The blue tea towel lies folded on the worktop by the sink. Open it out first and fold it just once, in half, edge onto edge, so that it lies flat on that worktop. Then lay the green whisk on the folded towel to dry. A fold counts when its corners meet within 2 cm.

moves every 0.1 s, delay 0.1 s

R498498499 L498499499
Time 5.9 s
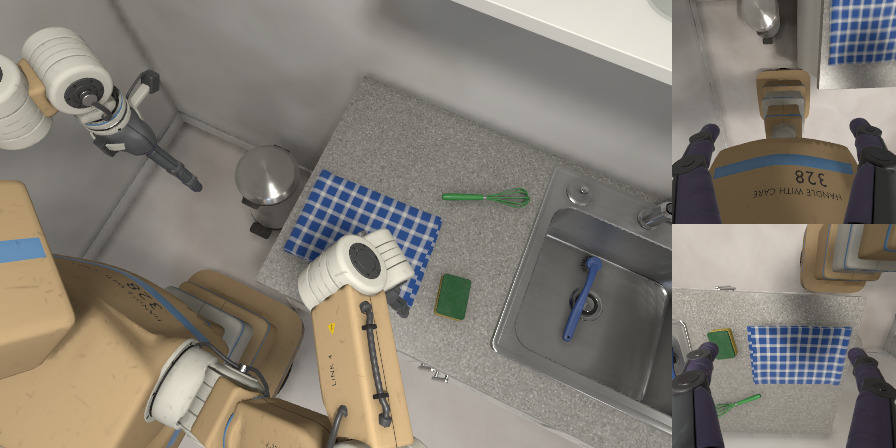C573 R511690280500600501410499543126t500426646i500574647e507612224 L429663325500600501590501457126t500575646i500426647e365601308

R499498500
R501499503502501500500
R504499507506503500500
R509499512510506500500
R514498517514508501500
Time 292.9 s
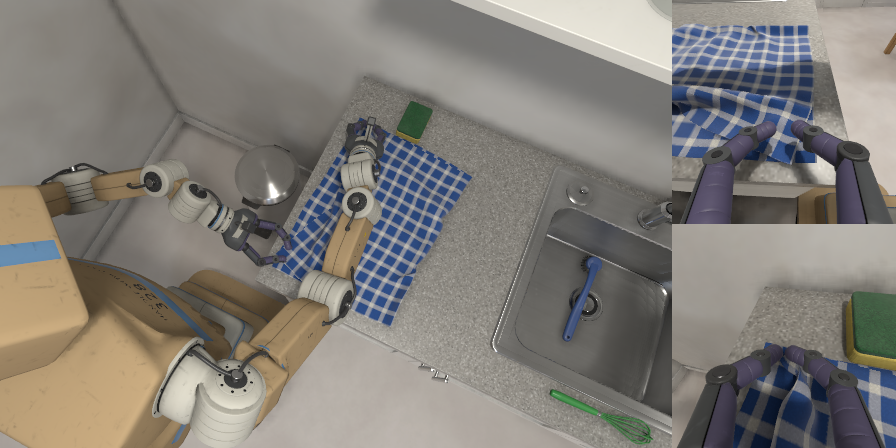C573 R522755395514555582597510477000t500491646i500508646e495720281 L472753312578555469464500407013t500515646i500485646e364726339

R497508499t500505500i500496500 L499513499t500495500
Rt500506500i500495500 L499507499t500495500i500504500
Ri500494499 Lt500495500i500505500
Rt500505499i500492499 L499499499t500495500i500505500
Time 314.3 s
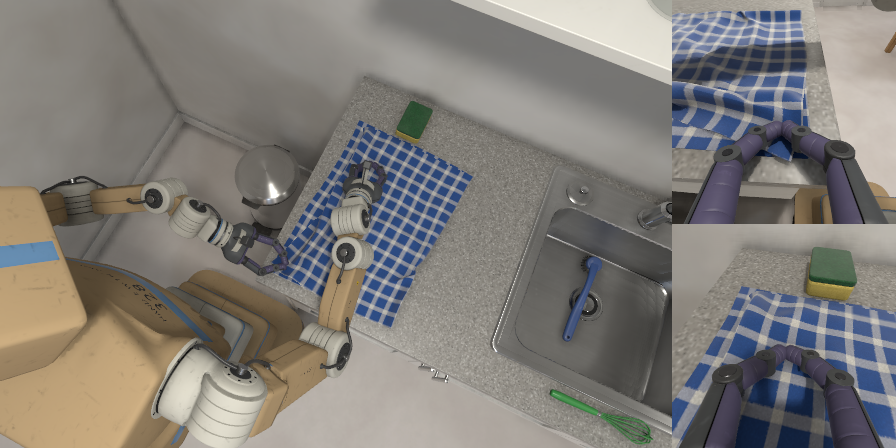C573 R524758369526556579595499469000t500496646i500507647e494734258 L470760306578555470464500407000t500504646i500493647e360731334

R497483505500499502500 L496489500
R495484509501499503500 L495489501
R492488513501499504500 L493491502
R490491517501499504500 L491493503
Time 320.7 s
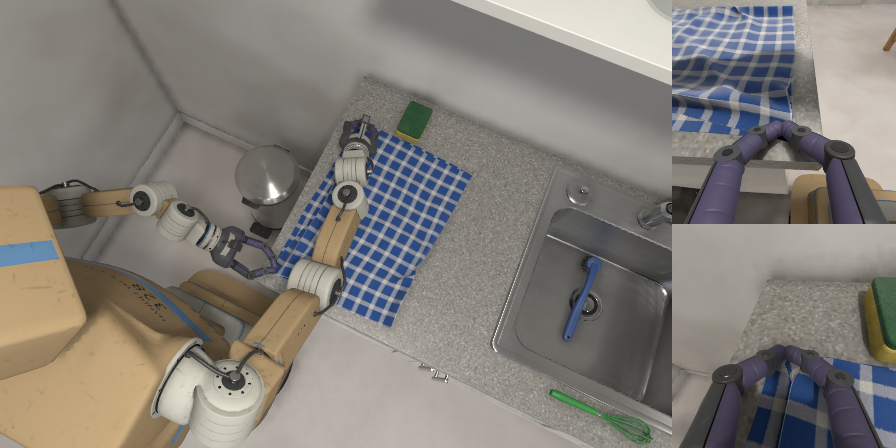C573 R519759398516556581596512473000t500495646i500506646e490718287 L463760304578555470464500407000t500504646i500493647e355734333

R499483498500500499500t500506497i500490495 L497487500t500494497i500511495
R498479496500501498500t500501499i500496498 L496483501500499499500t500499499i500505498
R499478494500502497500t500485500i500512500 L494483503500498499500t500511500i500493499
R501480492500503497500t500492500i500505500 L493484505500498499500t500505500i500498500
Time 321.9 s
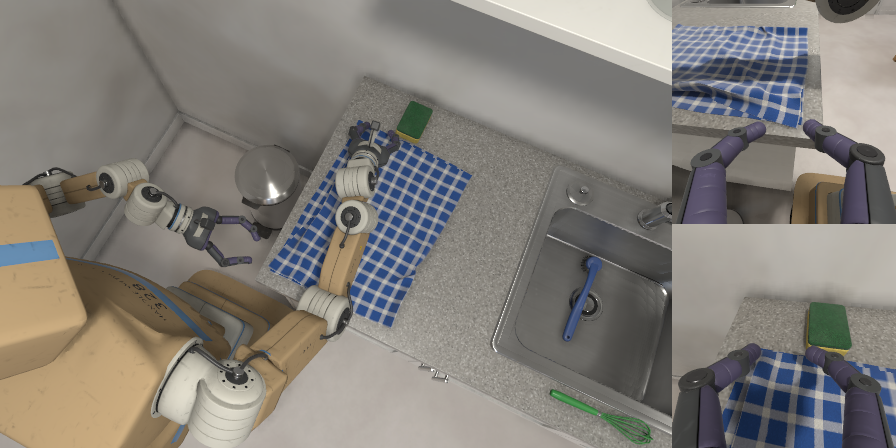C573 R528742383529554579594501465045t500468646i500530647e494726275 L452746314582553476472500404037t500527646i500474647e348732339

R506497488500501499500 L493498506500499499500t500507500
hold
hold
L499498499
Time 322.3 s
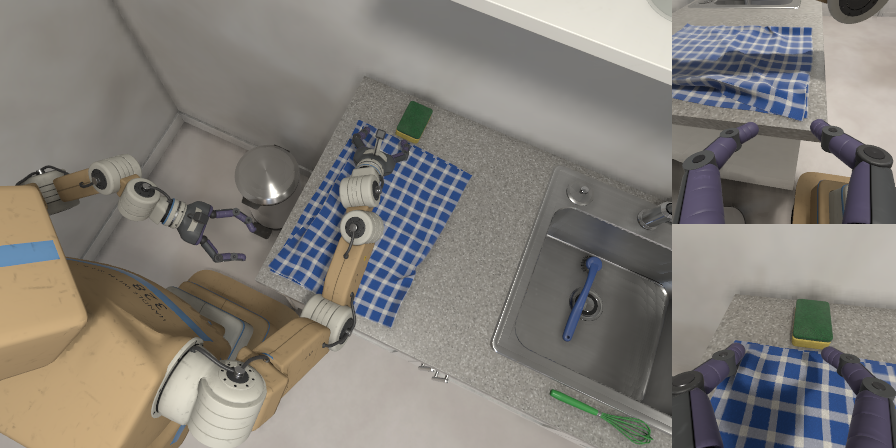C573 R530742379530554579593500464078t500452646i500547647e496728270 L450745316582552477474500404052t500535646i500466647e344732340

Rt500503500i500497500 Lt500498500i500501500
R496499501t500504500i500495500 L503498502t500496499i500505499
R492499504500499501500t500502500i500498500 L508499506t500497500i500502500
R488501509500498502500t500503500i500495500 L514500510499501499500t500499500
R486502512500498503500t500508500i500491500 L518501512499502498500t500496499i500505499
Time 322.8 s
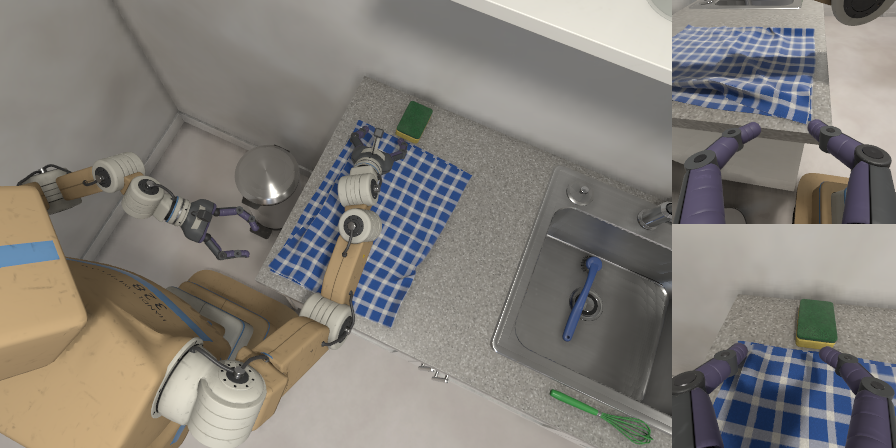C573 R529742380529554579594501465072t500455646i500544647e495728271 L453745318582552477473500404046t500532646i500469646e346732340

R485503513500498503500t500511500i500488500 L519501512t500495500i500505500
R486503513500498503500t500511500i500488500 L519502511500501498500t500492500i500508500
R488505512500498503500t500512500i500488500 L518503510499501498500t500499500i500502500
R489506511501498503500t500502500i500498500 L517503510499501498500t500496499i500508499
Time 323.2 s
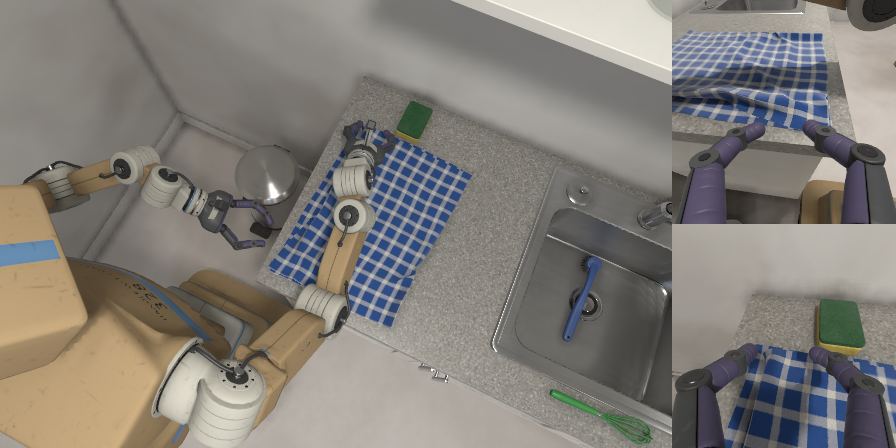C573 R523744386524555580594505468048t500467646i500531647e493727275 L461747323583550474471500404034t500526646i500474646e351730341

R489507510501497503500t500505499i500493499 L516504510500501498500t500496500i500507500
R491508509500497502500t500506500i500495500 L515505509500501498500t500498500i500500501
R493508509500498502500t500505500 L514506507499501498500t500497500i500504499
R494508508500498503500t500504500i500496500 L513506506499501498500t500496500i500504500
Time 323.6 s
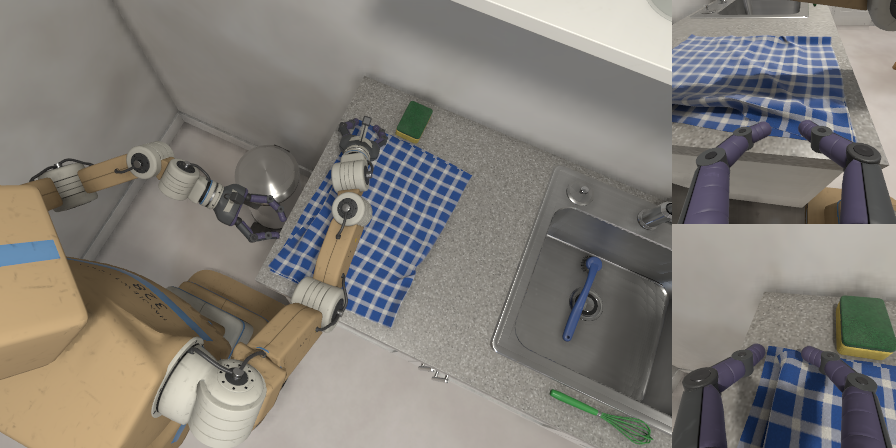C573 R519749391519556581595509471032t500475646i500524647e491725280 L469749327584547472469499405027t500523645i500479646e357727341

R494510507t500505500i500495500 L511507505500501498500
R495512507500499501500t500505500i500495500 L510509503500501498500t500497501i500503501
R497513506t500505500i500495500 L509512503t500497501i500504501
R498514505t500505500i500495500 L508514502t500496500i500504500
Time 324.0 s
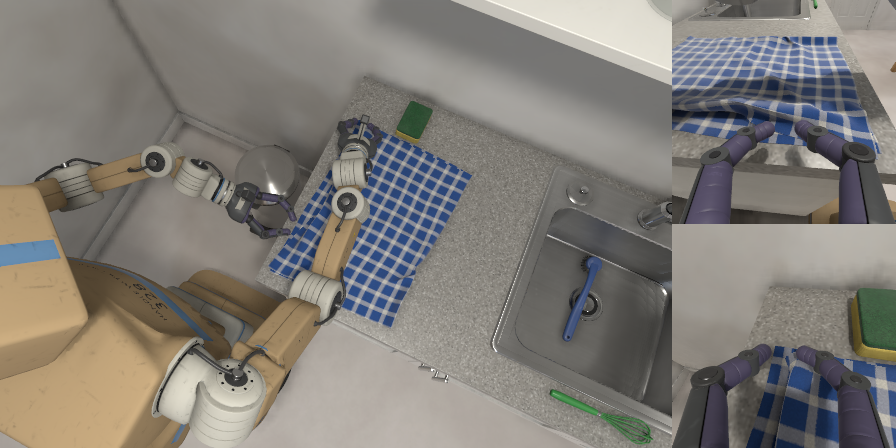C573 R518754395516556581596511473022t500481646i500519647e490723282 L474754329584545470467499406017t500518646i500484647e361726341

R498513502t500505500i500495500 L506514501t500495500i500505500
R499509500t500505500i500495500 L503511500500500500500t500495500i500506500
R499504499t500505500i500495500 L501506499t500495500i500505500
R499500499t500505500i500495500 Lt500495500i500505500
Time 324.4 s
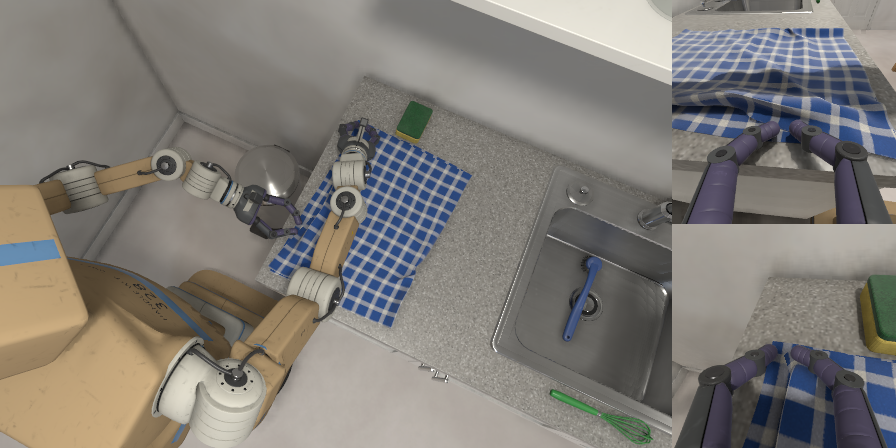C573 R518759396516556581596511473011t500486646i500514647e489722283 L477759330584545470467499406007t500513646i500489647e363726340

Rt500505500i500495500 Lt500495500i500506500
Rt500505500i500495500 Lt500495500
Rt500505500i500495500 Lt500498500i500503499
Rt500505500i500495500 Lt500494498i500509496
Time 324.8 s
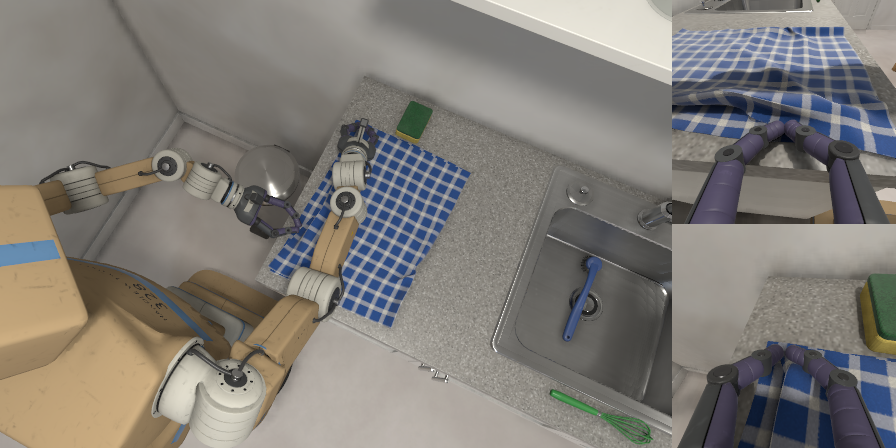C573 R518759396516556581596511473000t500492646i500508647e489722283 L477759330584545470467499406000t500508647i500493647e363726339

Rt500505500i500495500 L499499500t500491496i500514494
Rt500506499i500494499 Lt500490495i500515493
R498499499t500504499 L499500499
R498500499t500506497i500491496 L498501499
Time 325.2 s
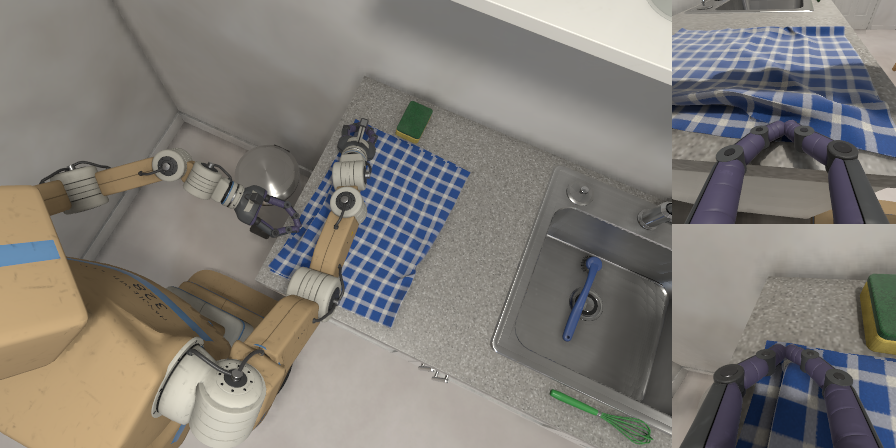C573 R518759396516556581596511473000t500495647i500507648e489722283 L477759330584545470467499406000t500506646i500495647e364726339

Rt500509495i500486493 Lt500491496
Rt500511494i500483492 L499501500
R498500499t500511495 L499501500
hold
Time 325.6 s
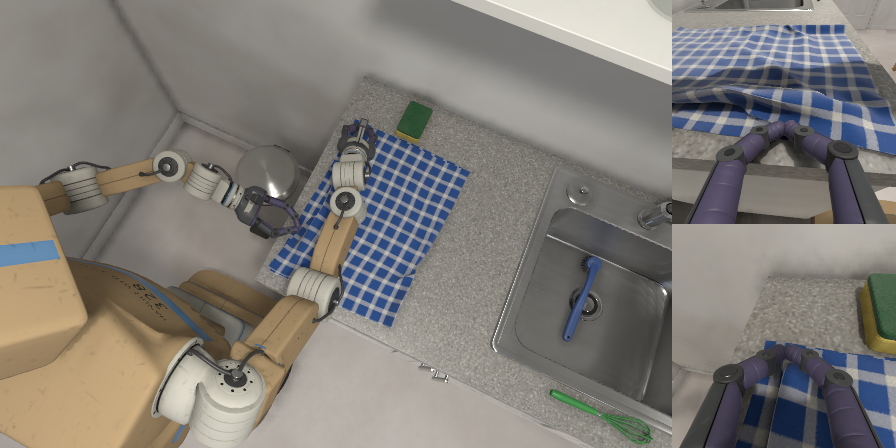C573 R518759396516556581596511473000t500495646i500507647e489722283 L477760330584544470467499406000t500506646i500495647e364726339

L498501499
hold
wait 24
R499500499
R499500501
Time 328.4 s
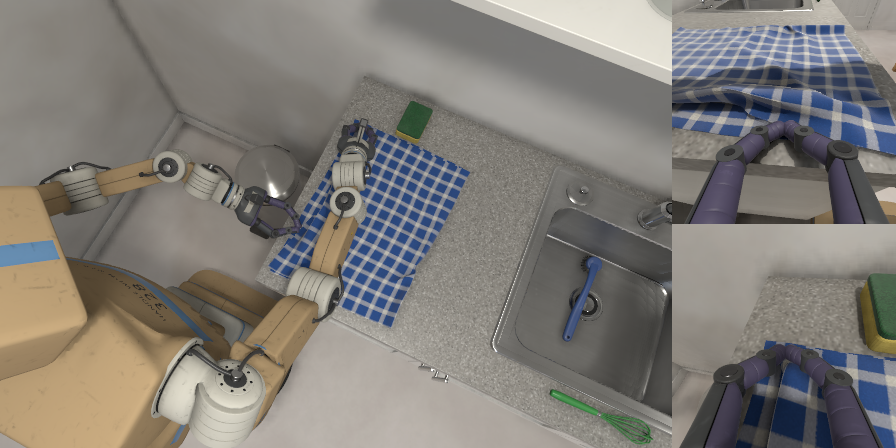C573 R518759396517556581596511473000t500495647i500507647e489722283 L477760330585544470467499406000t500506646i500495647e364726339

R500500502
R500500503 L499501500
R501500503
R501500503
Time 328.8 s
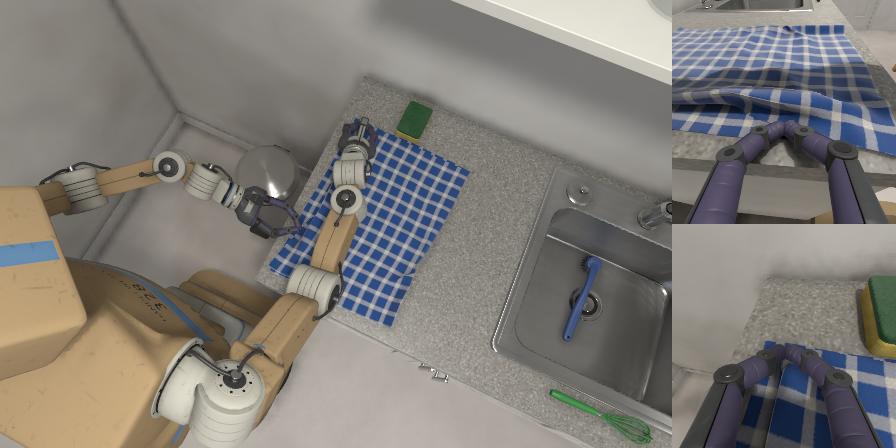C573 R518759397516556581596511473000t500495647i500506647e489721285 L477760330585544470467499406000t500506646i500495647e364726339

R501499504
R500499504
R500499504
R501499503
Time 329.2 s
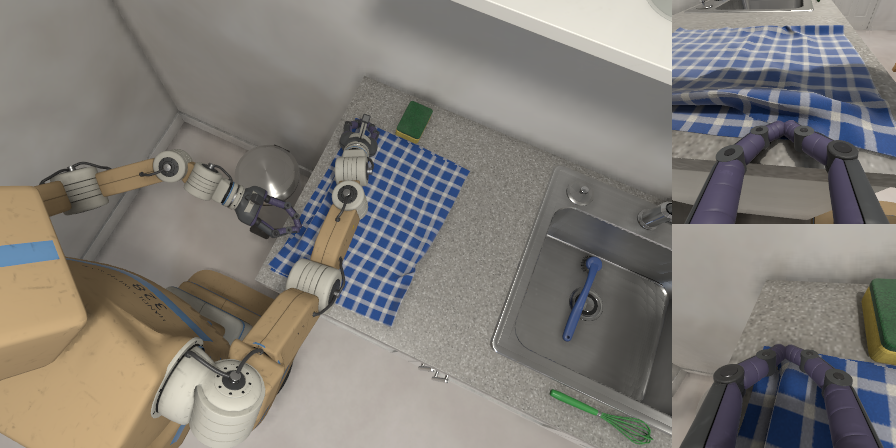C573 R519759399516556581596511473000t500495647i500506647e489718287 L477760330585544470467499406000t500506646i500495647e364726339

R501499503
R501499503 L498500499
R501499503
L498501499
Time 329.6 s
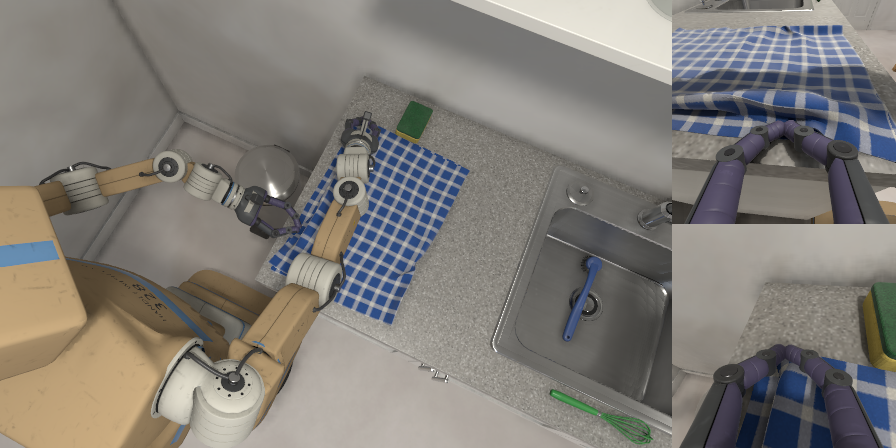C573 R520759401516556581596511473000t500495647i500506647e489716289 L477760330585544470467499406000t500506646i500495647e364726339

hold
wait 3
R497499499
R495499500
R494499501
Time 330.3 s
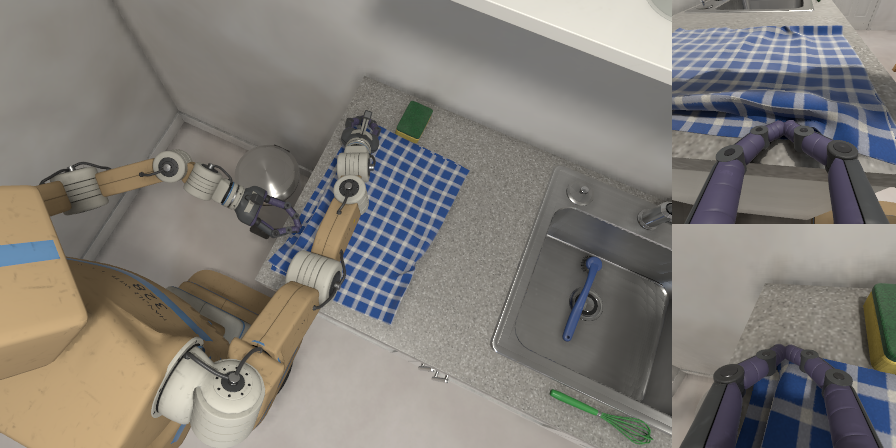C573 R520759401516556581596511473000t500495647i500506647e489715290 L477760330585544470467499406000t500506646i500495647e364726339

R493499501
R493499501
R493499501
R493499501
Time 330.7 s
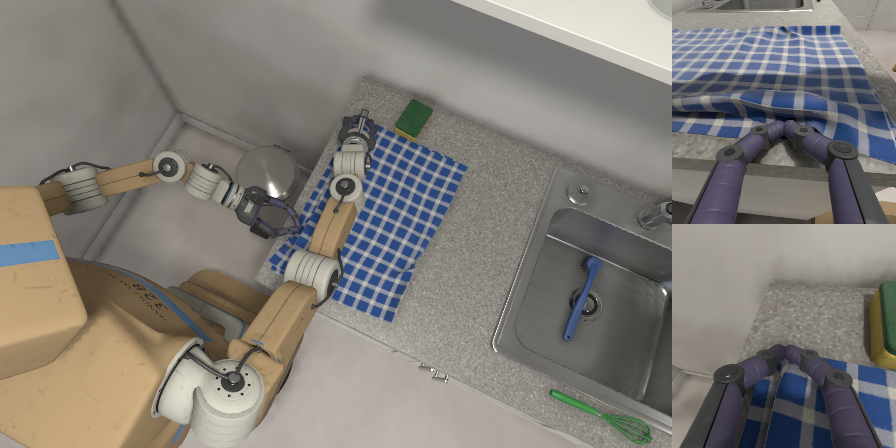C573 R518759402516556581596511473000t500495647i500506647e488715291 L477760330585544470467499406000t500506646i500495647e364726339

R493499500
R493499500
R494499500
R495499500
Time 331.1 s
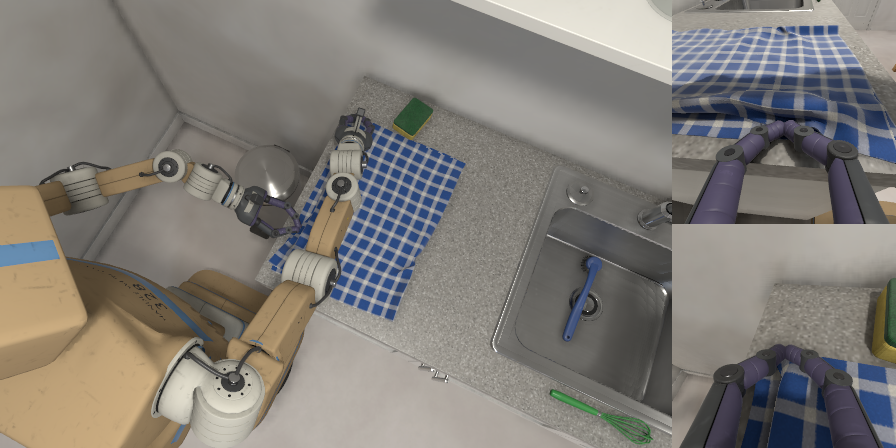C573 R516759403516556581596511473000t500495647i500506647e487715291 L477760330585544470467499406000t500506646i500495647e364726339

hold
hold
hold
R498492498 L494499501
R498485497 L490497502
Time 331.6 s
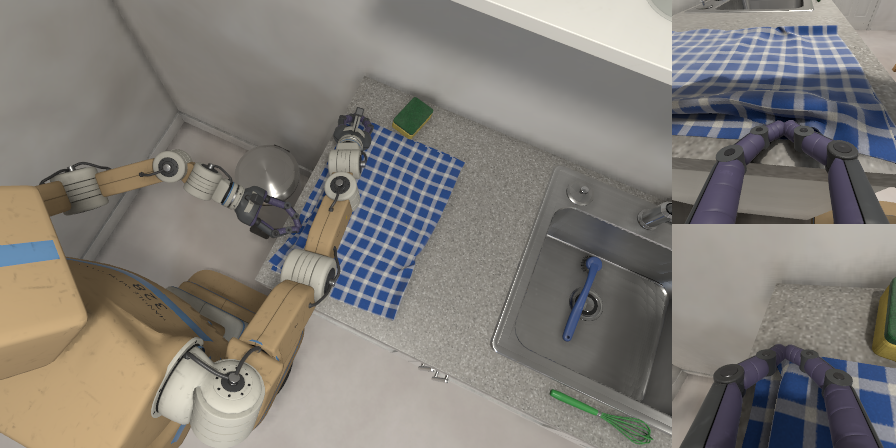C573 R516759403516556581596511473000t500495647i500506647e487716291 L477760330585544470467499406000t500506646i500495647e363726339

R498480495 L484495504
R498480491500501499500 L481492505
R498482484499501497500 L478490506500498500500t500495497i500508495
R499485477499501497500 L479491505500496500500t500501499i500501498
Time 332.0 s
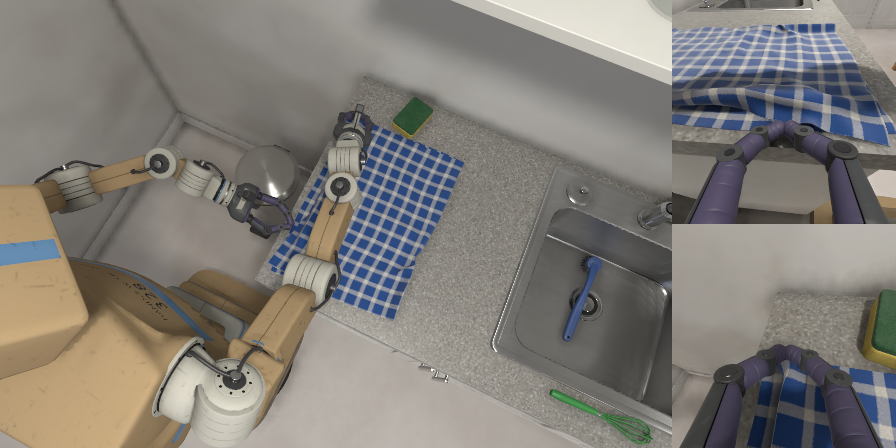C573 R515753401517556581595511472000t500495647i500506648e487718288 L471759332584545470467499406000t500506646i500495647e358728340

R500487470499501497500t500502499i500494498 L479491504500496500500t500512500i500488500
R501488465499501497500 L479491504500496500500t500506500i500493500
R500491463498501497500i500494498 L478491503500496500500t500514501i500484501
R500493463498501497500t500503498i500494497e503516474 L478491501500496500500t500505500i500493500
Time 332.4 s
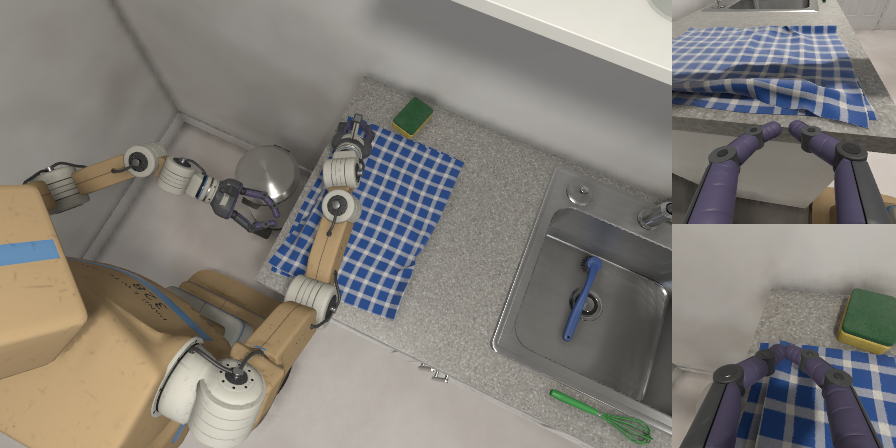C573 R516748390521557580595506471000t500494647i500507648e487727279 L463755334586545476473499404009t500514646i500488646e349731341

R499495464499501497500 L478491500500496500500t500512500i500486500
R499497464499501497500t500504498i500493497 L478492500500496500500t500504500i500495500
R499499466499500498500t500508497i500488495 L478493500501496500500t500512500i500488500
R498501468t500508496i500487494 L478493499501496500500t500505500i500495500
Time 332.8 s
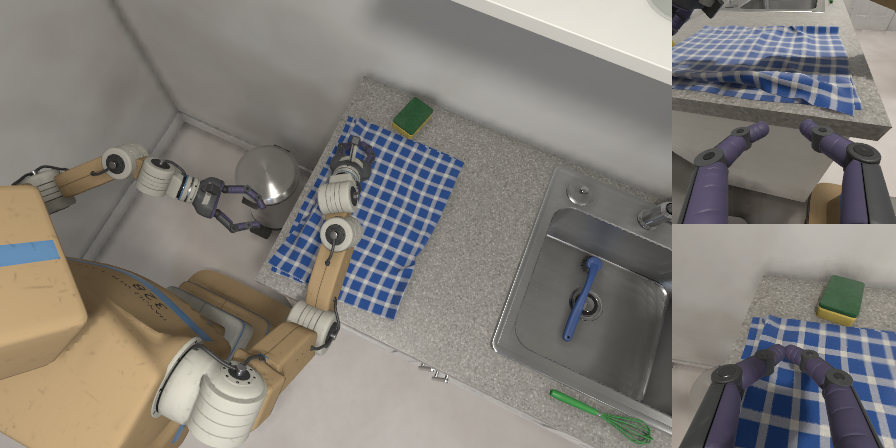C573 R516746375525557578595501469000t500494647i500506647e487734267 L454752335587545481479499402032t500525646i500476647e340733340

R497503469t500507497i500489495e495510478 L479493498500496500500t500511500i500488500
R496505469i500490495 L478492497500495500500t500504500i500495500
R496507470t500507497i500489495 L478492496500495500500t500511500i500489500
R496509471 L478492496500496501500t500505500i500495500
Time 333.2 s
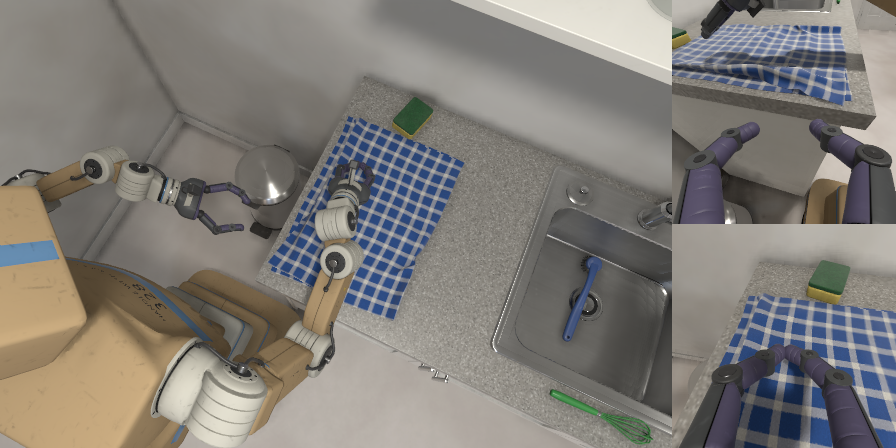C573 R515748360525558578595500469000t500494646i500506647e484740254 L444749334588546488486500401052t500535646i500466647e329735337

R497508476i500488495 L482493496500497501500t500509500i500491500
R499506482 L487494496500498500500
R500503490 L493497498
Ri500489495 L497498499
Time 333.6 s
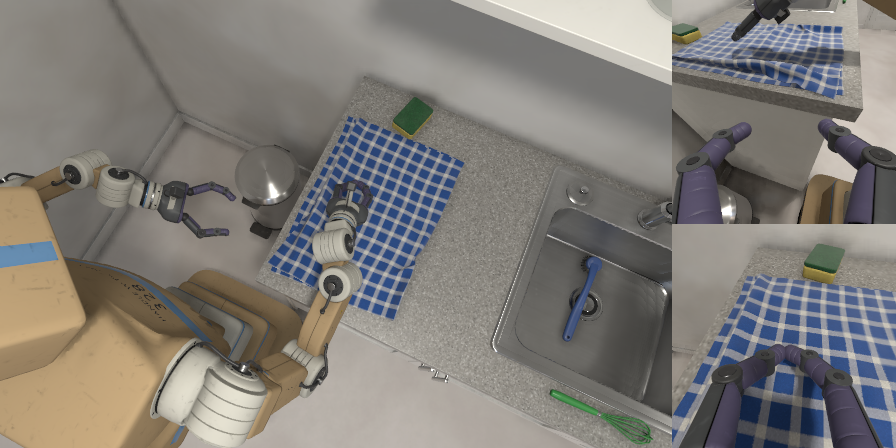C573 R514751352525558578595500469000t500494646i500506647e482742248 L438747333588547492490500400069t500544646i500458647e325735337

R499499499
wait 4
L500499499
hold
hold
